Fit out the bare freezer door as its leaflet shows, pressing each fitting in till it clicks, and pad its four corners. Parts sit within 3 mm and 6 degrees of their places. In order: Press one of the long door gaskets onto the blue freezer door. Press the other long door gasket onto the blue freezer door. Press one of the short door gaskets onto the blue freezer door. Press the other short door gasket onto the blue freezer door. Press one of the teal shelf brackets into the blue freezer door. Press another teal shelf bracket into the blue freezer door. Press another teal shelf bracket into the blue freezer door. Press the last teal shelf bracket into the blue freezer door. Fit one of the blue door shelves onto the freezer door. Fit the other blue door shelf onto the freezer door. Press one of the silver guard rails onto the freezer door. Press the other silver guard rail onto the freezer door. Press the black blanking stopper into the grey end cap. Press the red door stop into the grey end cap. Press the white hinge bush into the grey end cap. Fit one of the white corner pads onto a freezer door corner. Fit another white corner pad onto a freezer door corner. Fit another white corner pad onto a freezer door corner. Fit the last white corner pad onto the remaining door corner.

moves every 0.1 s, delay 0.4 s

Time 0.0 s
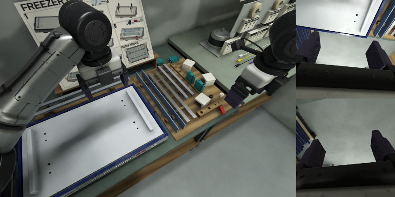C554 R570582312500600500587501549094e643539277 L471579317500600500587500549094e423567261 E471553

hold
B500497498
B500489492
B500477483
B500465475
B501455468
B503447463
B504441458
B506437455
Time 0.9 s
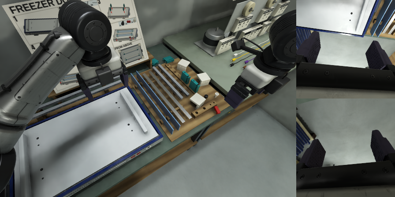C554 R569582312499600500587501549094e641538277 L470579317500600500587500549094e421567259 E471553

B509435453
B511434453
B513438455
B514443457
B514449461
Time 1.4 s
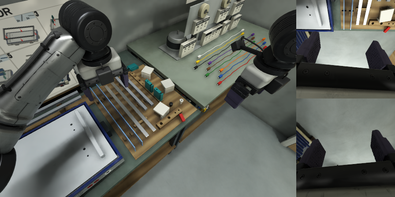C554 R570582312499600500587501549094e639539277 L471580317500600500587500549094e419567257 E471553

B514457468
B512467475
B508477482
B504488490
hold
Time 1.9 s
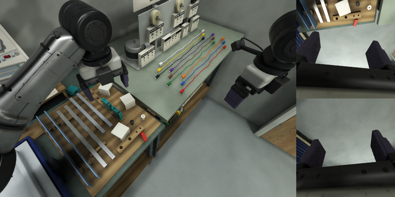C554 R570582312499600500587501549094e640539276 L471579317500600500587500549094e420567258 E471553

hold
hold
hold
hold
hold
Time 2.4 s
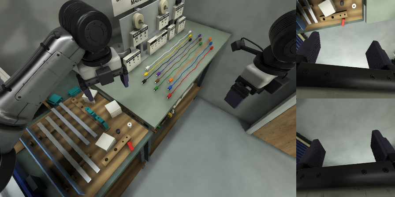C554 R570582312499600500587501549094e643539277 L471579317500600500587500549094e423567261 E471553

hold
L488502494500503500500e485494492
L474505487500506500500e469489482
L461506481500508500500e458484473
L455507478500509500460e455479466
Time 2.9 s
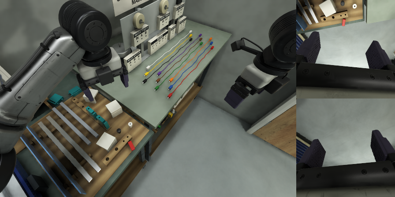C554 R570582312500600500587501549094e643539277 L471579317500600500587500549094e423567261 E471553

L453506477500510500460e456475461
L451508476499511500460e461480461
L449507476499511500460e463492460
L449508476500511500465e466504461
L449509475500511500500e470509463
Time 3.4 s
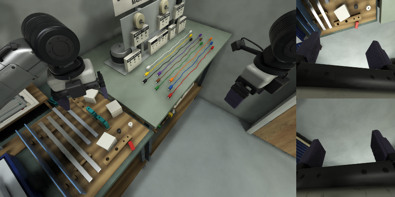C554 R570582312499600500587501549094e643538277 L454582309500600500593500537092e407560250 E471553

L449509476500511500500e473511463
L450509476500511500500e476508462
L450509476499511500500
L451508475499511500500
L451508475500511500500
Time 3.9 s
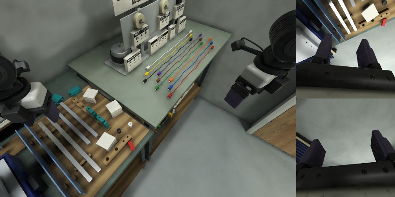C554 R570582312499600500587501549094e643539277 L426587296500600500599500517047e387558229 E471553

L451508476500511501500
L449509476500511501500
L449509476500511500500
L449508476500511500500e493502469
L450508476500511500500
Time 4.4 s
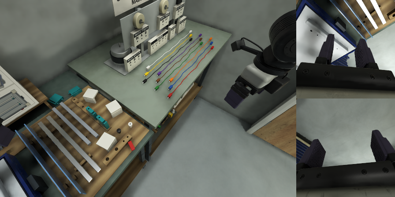C554 R570582312499600500587501549094e643539277 L402591284501600500600499498044e376563209 E471553

L450507475500511501500
L450508475500511501500
L450509476500511500500
L450509476500511500500
L450509475500511501500e499501484
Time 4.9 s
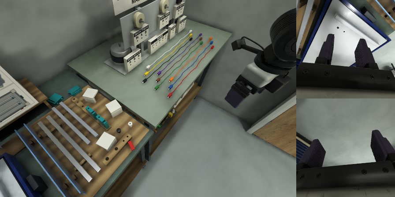C554 R570581312499600500587501549094e643538277 L375595272501600500597499478044e371565191 E471553

L450509475500511501500e499500489
L450509476500511501500e500501492
L452509477500510501500e499501499
L456507479500510500500e500500502
L463506483500509500500
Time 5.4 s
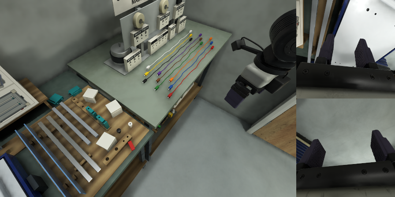C554 R570582312499600500587501549094e643539277 L345601257500600500590500456044e370569180 E471553

L471507488500508501500
L479511491500505501500
L486513494
L493510497
hold
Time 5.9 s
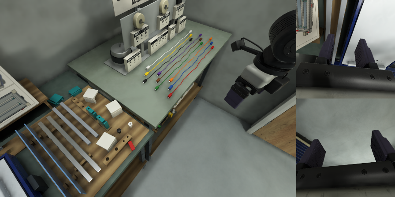C554 R570582312499600500587501549094e643539277 L322605246501600500580499441044e370569179 E471553

hold
hold
L500511500500500500486
L500523500
L501530500
L500531500
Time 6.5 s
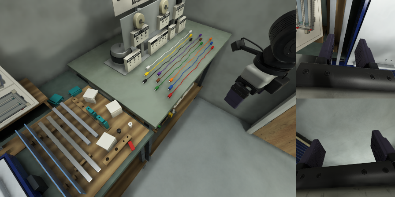C554 R570582312500600500587501549094e643539277 L317609244500600500579500438044e370570181 E471553

L499532499
L499531499
L500529499
L500525499e500507502
L500519500500500501500e500502501
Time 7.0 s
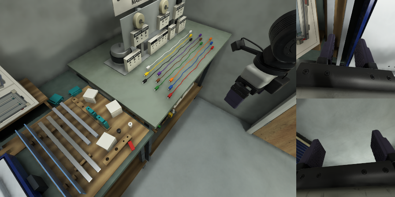C554 R570582312500600500587501549094e643539277 L317621244500600500579500438037e370575181 E471553

L500513500e499503502
L500510500
L500509500
hold
L500501500
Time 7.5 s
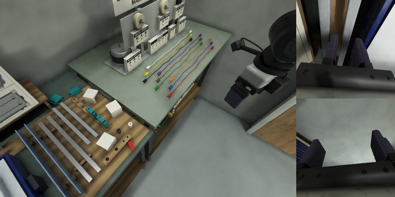C554 R570582312500600500587501549094e643539277 L317635243500600500579500438030e370579181 E471553

L499500500500500500470
hold
hold
hold
hold
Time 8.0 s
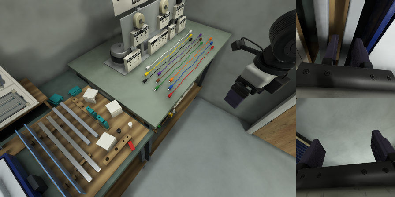C554 R570582312500600500587501549094e643538277 L317638243500600500579500438030e371581182 E471553

hold
L500499500
L500496500
L500492500
L499489500
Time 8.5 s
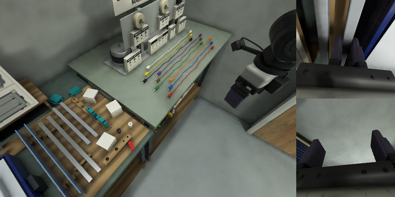C554 R570582312500600500587501549094e643538277 L317639243500600499578500438015e371581182 E471553

L499489500
L500492500
hold
hold
hold
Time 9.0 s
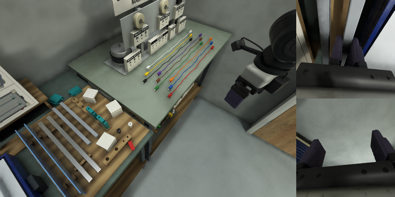C554 R570582312500600500587501549094e643538277 L317635243500600500579500438015e370580181 E471553

L505489496
L511477491
L517468486
L522466482
L528468477
L532472473
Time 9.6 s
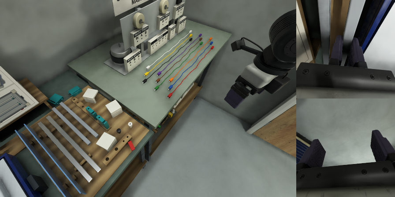C554 R570582312500600500587501549094e643538277 L318632243500600499579500438015e370579179 E471553

L537481470
L540489469
L541496468
L540499468
L540500468
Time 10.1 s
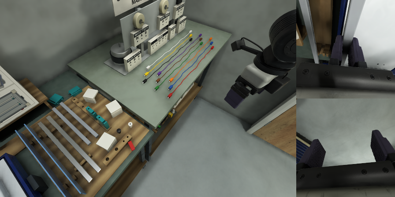C554 R570582312499600500587501549094e643539277 L330616232499600500579501438015e371573160 E471553

L540500468
L540500468
L541501468e521497463
L541505468e524499464
L540511469e525499467
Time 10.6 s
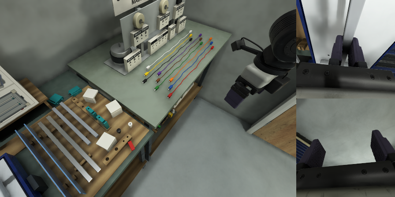C554 R570582312499600500587501549094e643539277 L352613215499600500579501438015e379571137 E471553

L535520472e524498470
L530526477
L523526483
L516523488
L510521492
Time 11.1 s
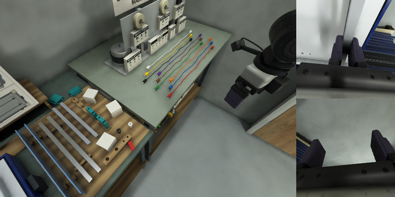C554 R570582312499600500587501549094e643539277 L373616198499600500579501438015e391569117 E471553

L505519495
L502511498
hold
L500500500
hold
